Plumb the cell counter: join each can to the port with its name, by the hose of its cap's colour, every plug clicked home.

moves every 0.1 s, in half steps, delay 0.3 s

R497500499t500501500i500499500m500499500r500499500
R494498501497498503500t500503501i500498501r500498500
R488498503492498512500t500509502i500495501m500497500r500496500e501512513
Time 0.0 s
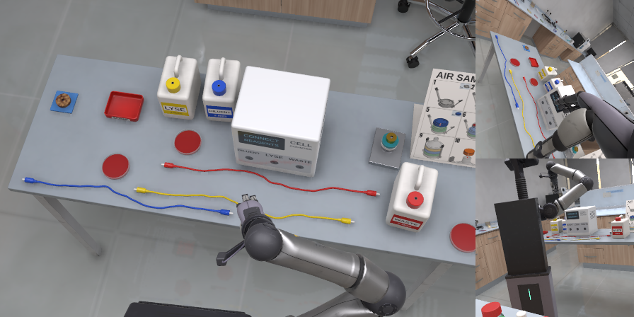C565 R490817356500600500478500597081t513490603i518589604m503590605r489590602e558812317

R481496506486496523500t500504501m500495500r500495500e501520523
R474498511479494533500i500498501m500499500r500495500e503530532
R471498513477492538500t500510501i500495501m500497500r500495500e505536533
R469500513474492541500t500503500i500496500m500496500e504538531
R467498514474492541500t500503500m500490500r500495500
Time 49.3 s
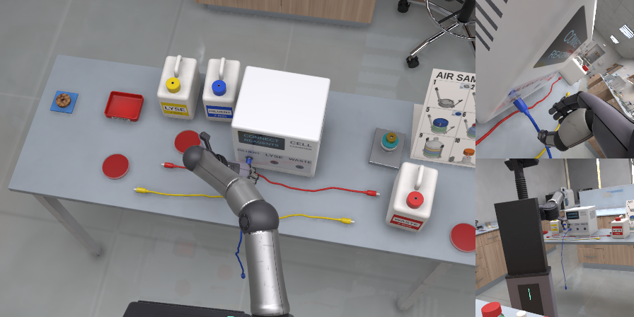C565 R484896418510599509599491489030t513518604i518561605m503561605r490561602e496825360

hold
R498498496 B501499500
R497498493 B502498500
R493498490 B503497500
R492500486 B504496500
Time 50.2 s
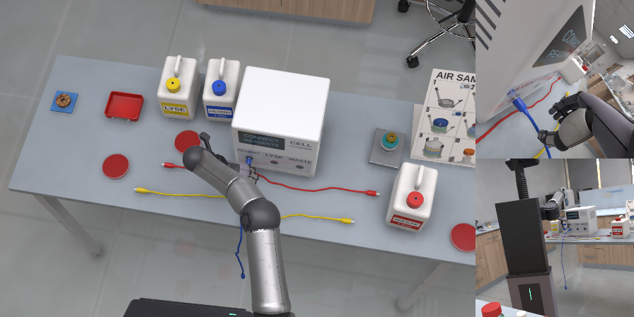C565 R484896418510599509599491489030t513518604i518561605m503561605r490561602e496824362

R485498470 B510490499
R481500467 B511490500
R480500467 B511489500
R478498464 B512489500
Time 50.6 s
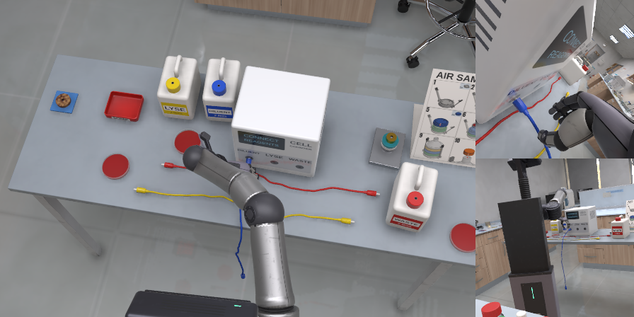C565 R484895418510599509599491488030t513518604i518561605m503561605r490561602e499822365

R477498462 B512488499
R479498461 B512488499
R477498462 B512488499
R477498462 B512488500
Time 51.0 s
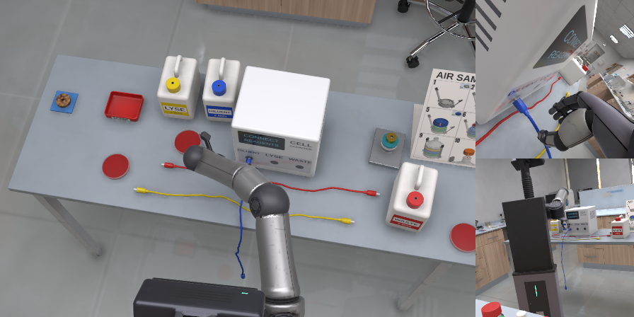C565 R484896419510599509599491488030t513518604i518561605m503561605r490561602e502820369

R478498464 B512488500
R478498464 B512489500
R479498466 B511490499
R480498467 B510490499
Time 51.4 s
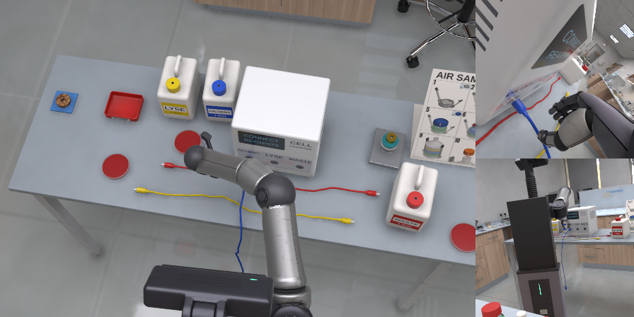C565 R484895418510599509599491488030t513518604i518561605m503561605r490561602e505818374

R482498468 B509490499
R486498471 B509491500
R487498475 B508493500
R487498480 B506494500
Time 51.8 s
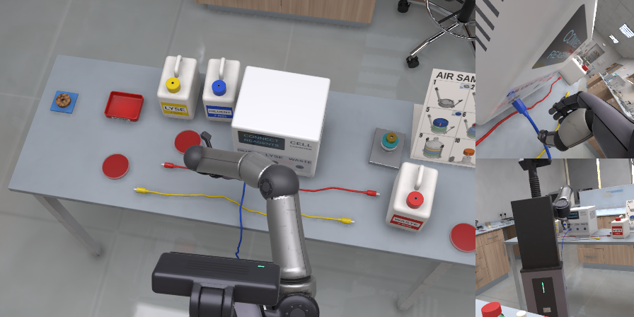C565 R484896418510599509599491488030t513518604i518561605m503561605r490561602e507817379

R488498481 B505495500
R491498484 B504496500
R493498490
B501499500
